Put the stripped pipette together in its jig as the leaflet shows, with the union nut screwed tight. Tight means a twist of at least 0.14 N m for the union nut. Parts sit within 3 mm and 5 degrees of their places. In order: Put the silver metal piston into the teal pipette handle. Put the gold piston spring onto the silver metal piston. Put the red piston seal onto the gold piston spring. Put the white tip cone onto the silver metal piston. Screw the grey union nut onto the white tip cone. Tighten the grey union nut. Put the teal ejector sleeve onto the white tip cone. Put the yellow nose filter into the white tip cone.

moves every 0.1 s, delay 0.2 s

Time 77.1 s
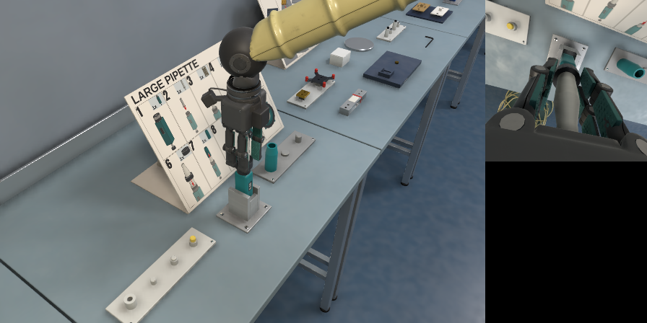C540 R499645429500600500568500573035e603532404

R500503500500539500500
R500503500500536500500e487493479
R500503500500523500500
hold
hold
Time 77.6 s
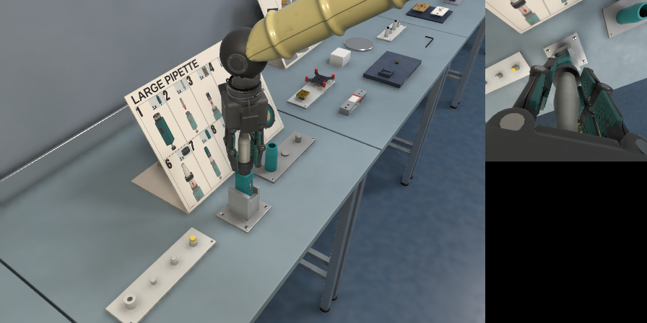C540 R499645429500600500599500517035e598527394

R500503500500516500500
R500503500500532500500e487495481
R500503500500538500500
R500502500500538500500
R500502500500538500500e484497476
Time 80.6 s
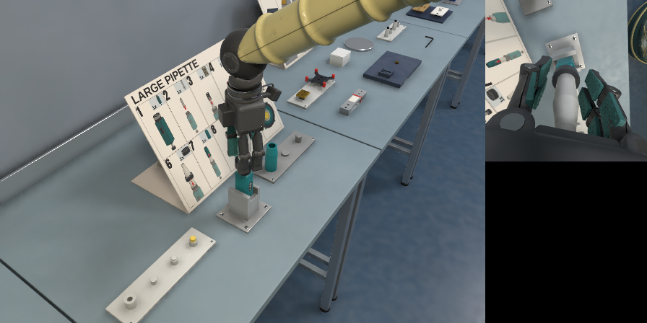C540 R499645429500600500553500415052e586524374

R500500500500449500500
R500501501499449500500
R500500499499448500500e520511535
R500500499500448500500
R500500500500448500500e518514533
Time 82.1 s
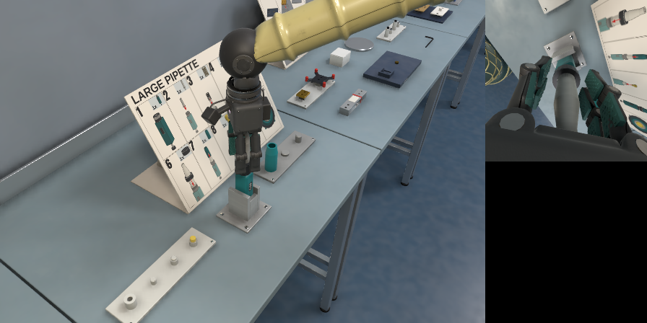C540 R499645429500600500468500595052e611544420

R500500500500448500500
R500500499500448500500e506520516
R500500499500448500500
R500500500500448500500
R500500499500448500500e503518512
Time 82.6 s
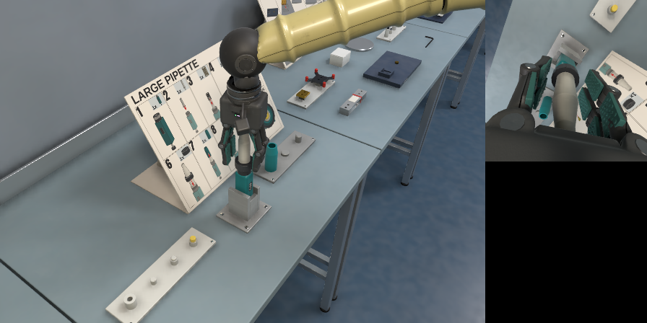C540 R499645429500600500403500523052e615554430

R500500499500448499500
R499500500500449500500e502517510
R499500499500449500500
R500500499500451500500
R500500500500470500500e501510506
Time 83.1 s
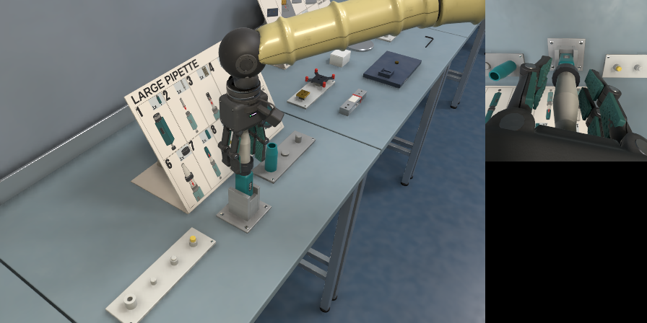C540 R499645429500600500435500424052e617565437

hold
hold
hold
R500499498500500500490
R501500499500500500483
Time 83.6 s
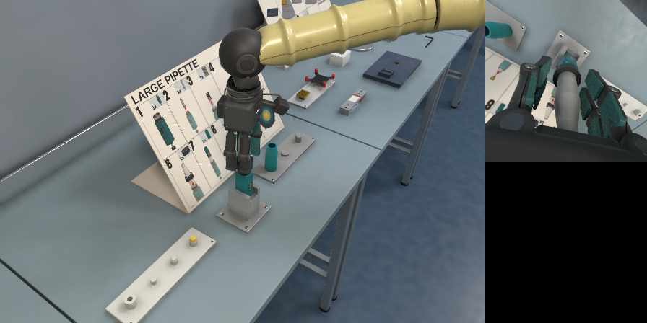C540 R499645430500600500467500406052e617568439

R501500499
hold
hold
R500500499500500500497
hold
hold
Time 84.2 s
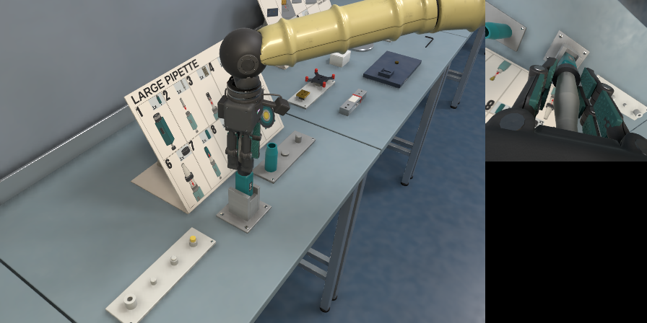C540 R499645429500600500467500406037e618568439

R500500500500518500500
R500500500500536500500
R500500499500542500500e498490494
R500500499500542500500
R500500500500543500500
R500500500500543500500e497488492
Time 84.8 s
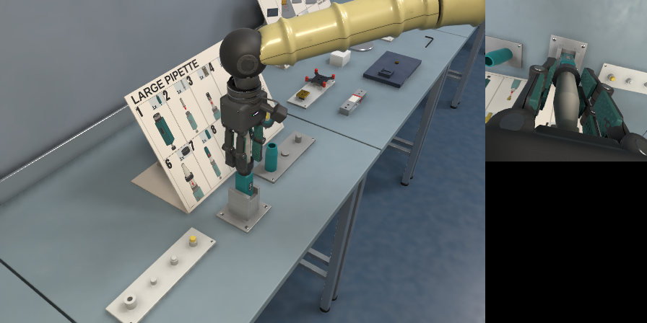C540 R499645429500600500430500428037e617564437

R500500499500542500500
R500500499500542500500
R500500499500542500500e496486490
R499500499500542500500
R500500499500542500500
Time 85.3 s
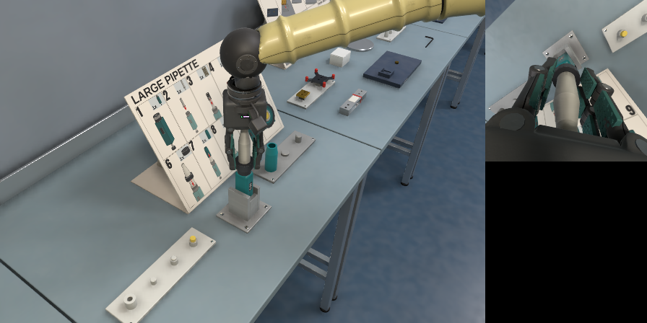C540 R500645429500600500400500502037e616556432

R500500499500543500500e495486488
R500500499500543500500
R500501499500542500500
R500501499500542499500e493486486
R500500499500539499500
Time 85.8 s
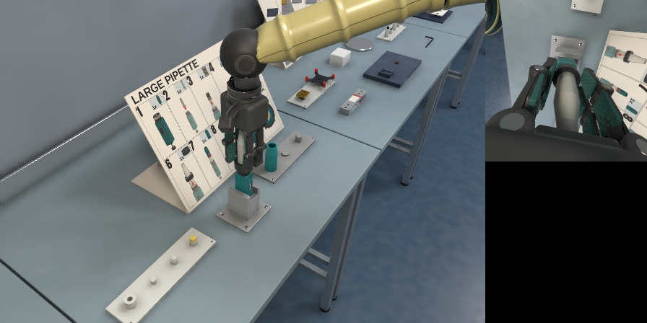C540 R499645429499600500440500580037e612546423

R500500500500524500500
hold
hold
hold
R499500499500500500500
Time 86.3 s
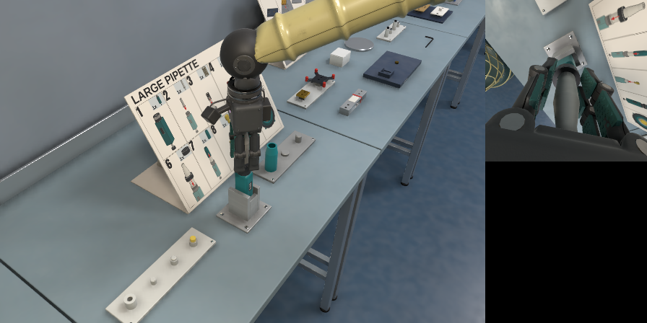C540 R500645429500600500482500598037e611543419

R499500499500503500500
R500501499500516500500
R500501500500530500500
R500501500500537500500e492489485
R499501500500538500500
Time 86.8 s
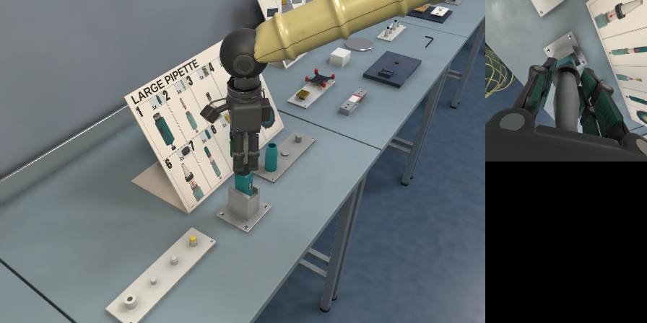C540 R499645429500600500492500600037e610541418

R500501500500538500500
R500501500500538500500
R500501499500537499500e489489482
R499501499500537500500
R499501500500538500500
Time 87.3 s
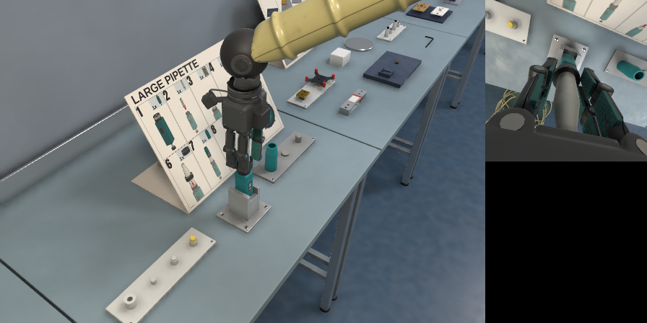C540 R499645429500600500566500575037e604533406

R500501500500538500500
R500501500500537500500e488491479
R500501500500535500500
R500501500500521500500
R500501500500507499500
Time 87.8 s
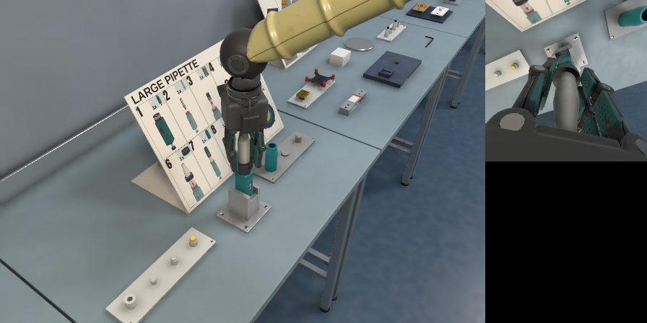C540 R499645429500600500599500513037e597527394

hold
hold
hold
R500501500500515500500
R500501500500532500500e489495481
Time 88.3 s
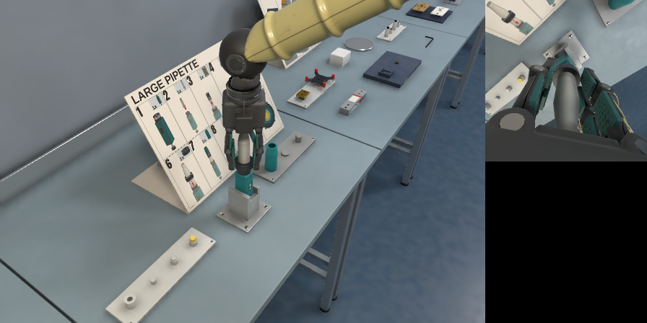C540 R499645429500600500600500500037e596527392

R500501499500537500500
R500501499500537500500
R500501499500538500500e484496475
R500501499501538499500
R500501500500537499500
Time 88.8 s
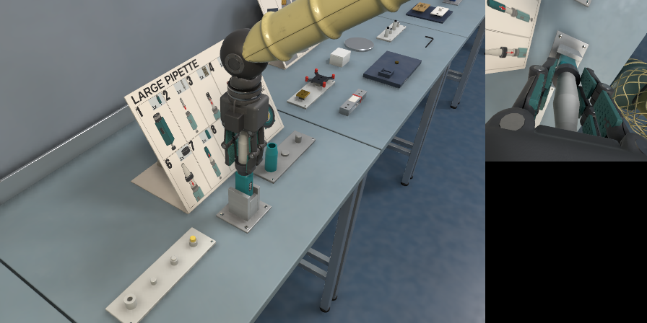C540 R499645429499600500578500438037e589524380

R500501500500537500500e485501477
R500501500500538500500
R500501499500538500500
R500501499500538499500
R501501499500535499500e485504479
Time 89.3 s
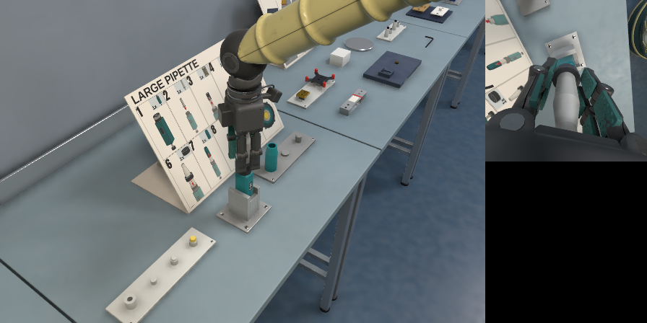C540 R499645429500600500524500403037e582524369

R500501499500521500500
hold
hold
hold
R500501499500500500515
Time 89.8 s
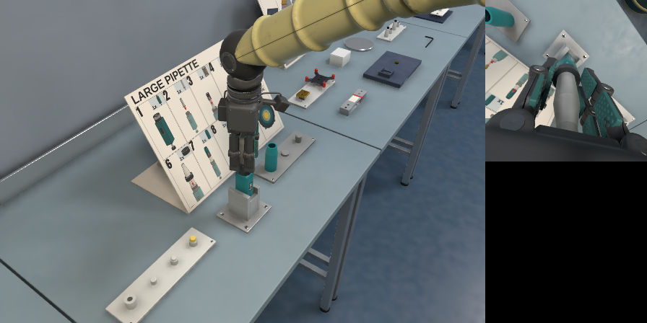C540 R499645429500600500483500401037e576525360

hold
R500501500500499500500
hold
R500499500500496500500
R500499499500477500500
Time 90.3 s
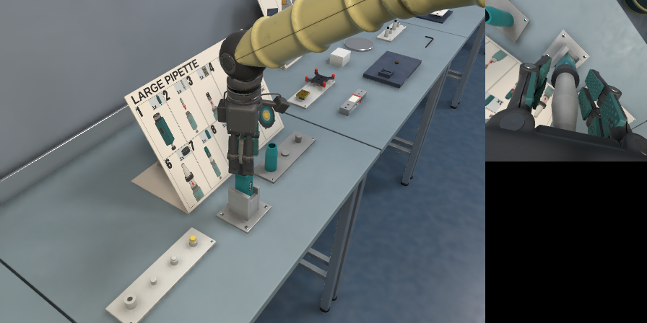C540 R499646429500600500483500401052e576526360

R500500499500457500500
R501500501500449500500
R500499501500448500500e524498537
R499499500500447500500
R500499500499448500500
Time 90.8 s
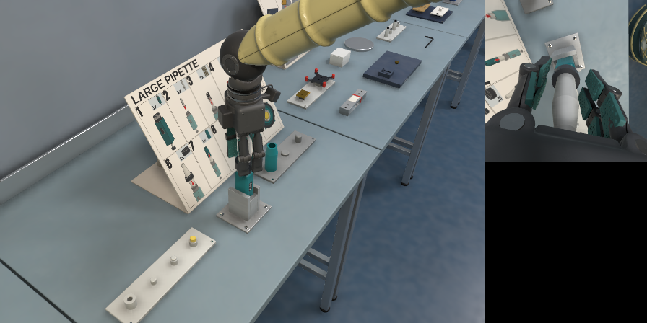C540 R499646429500600500546500411052e582524369

R500500500499448500500
R500499500500448500500e522507535
R500499499500447500500
R500500499500448500500
R500501500500448500500e518514533
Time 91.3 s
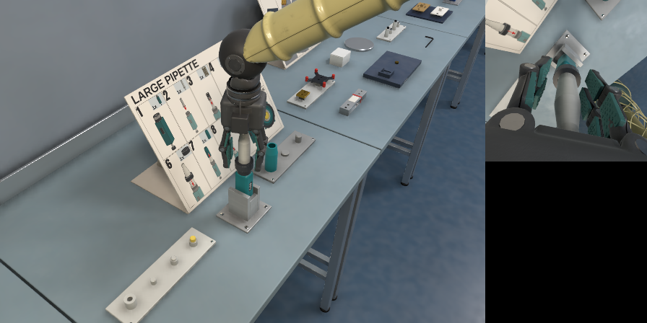C540 R499645429500600500600500493052e595526389

R500500500500448500500
R500500500500448500500
R500500499500448500500e515519530
R500500499499447500500
R500501500499448500500
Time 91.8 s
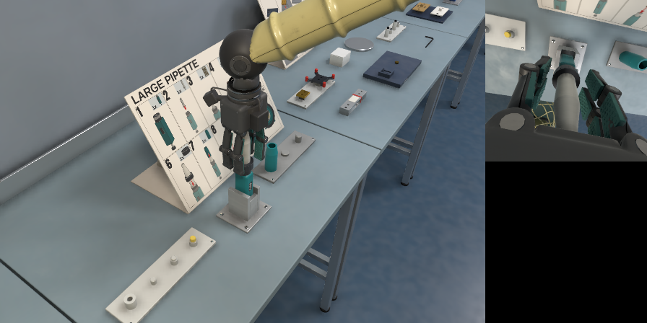C540 R499645429500600501558500581052e604533406

R499500500500448500500e510519524
R499499499500448500500
R500500500500448500500
R500501500500448500500e508521520
R500501500500447500500
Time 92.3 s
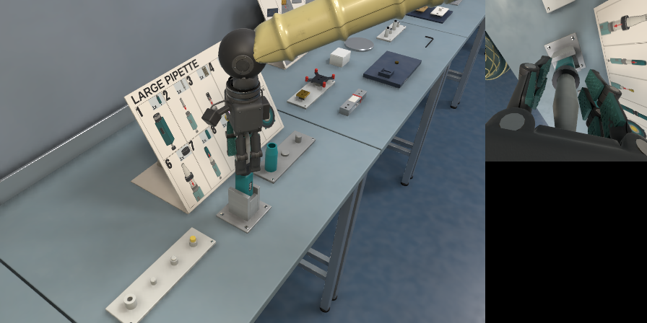C540 R499645429500600500452500588052e612546423

R500501500500447500500
R500500499500448500500e506520516
R500499499500448500500
R500500500500447500500
R500500499500448500500e504518512
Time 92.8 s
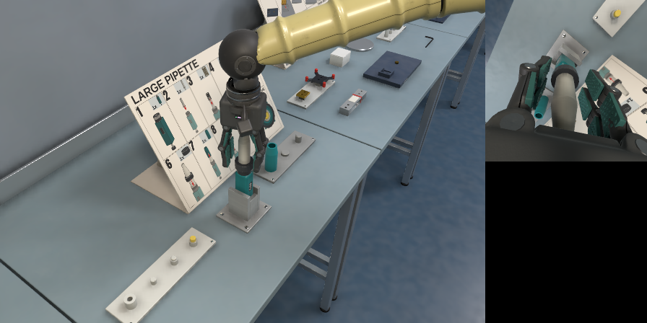C540 R499646429500600500401500515052e615555430

R500500498500448500500
R500500500500448500500
R500500500500449500500e502516510
R500500500500452500500
R500501500500469500500
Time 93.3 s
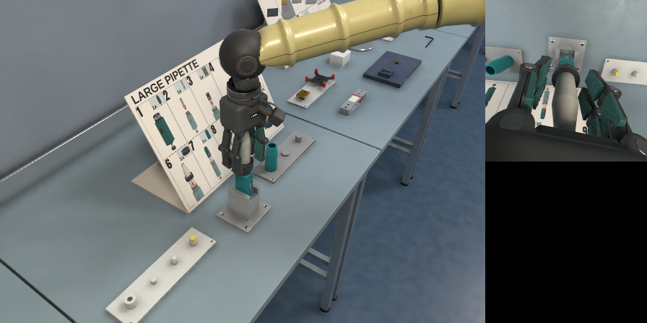C540 R499645429500600500442500418052e617566438

hold
hold
hold
R500499500500500500490
hold
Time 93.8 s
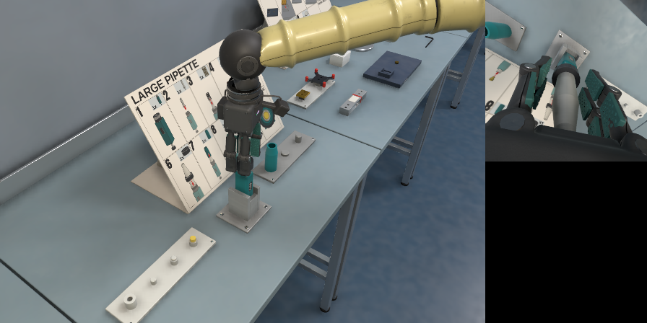C540 R499646429500600500467500406052e618568439

hold
hold
R500500500500500500493
hold
R500500499500500500497
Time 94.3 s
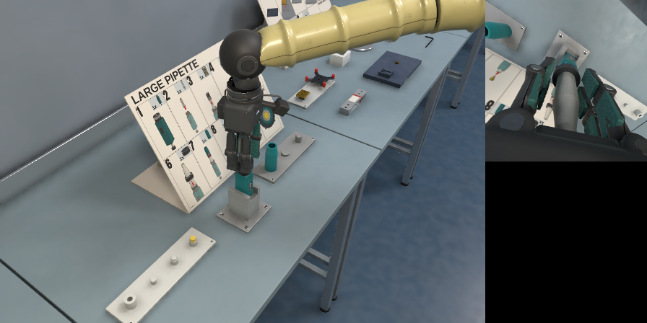C540 R499646430500600500467500406037e618568439

hold
hold
hold
R500500500500515500500
R500500500500529500500e498494496
R500500499500533500500
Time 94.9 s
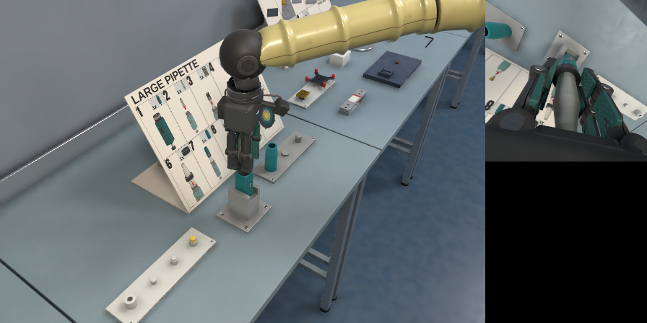C540 R499646429500600500464500407036e618568439

R500500499500534500500
R499500499500534500500e497492495
R499500499500534500500
R500500500500534500500
R500500500500533500500
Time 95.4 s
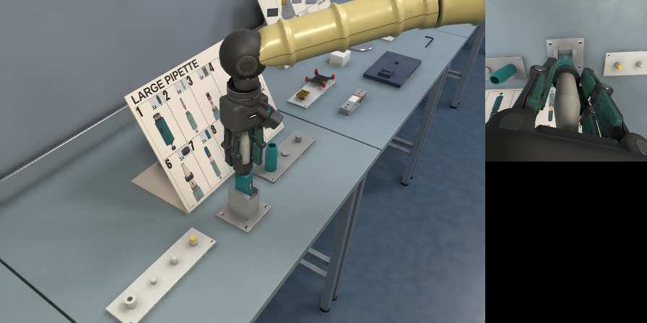C540 R499646429500600500411500454036e617562435

R500500499500533500500e497491494
R499500500500532500500
R500500500500519500500
R500500499500506500500
hold
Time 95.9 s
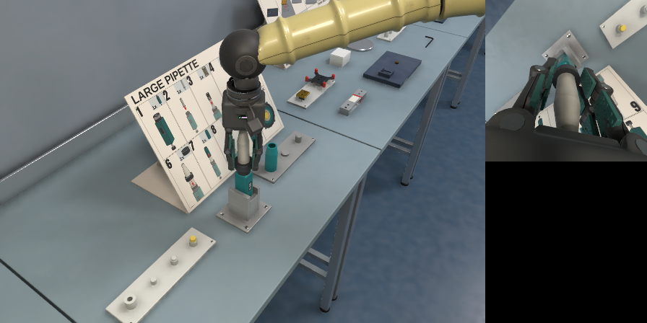C540 R499646429500600500400500506036e616558432

hold
R500500500500514500500
R500500500500529500500e497492493
R499500499500534500500
R500500499500534500500
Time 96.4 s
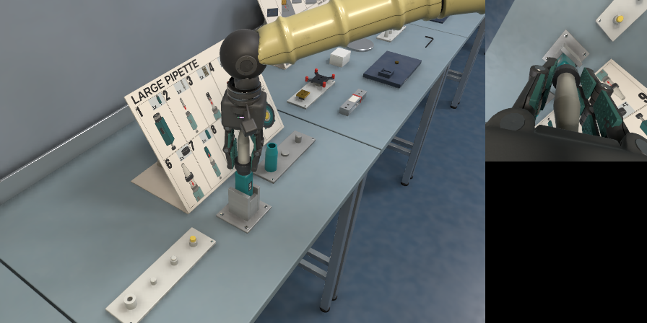C540 R499646429500600500404500529036e615555430

R500500499500534500500e496489491
R500500499500533499500
R500500499500534499500
R500500499500534500500
R500500499500533500500e496489490
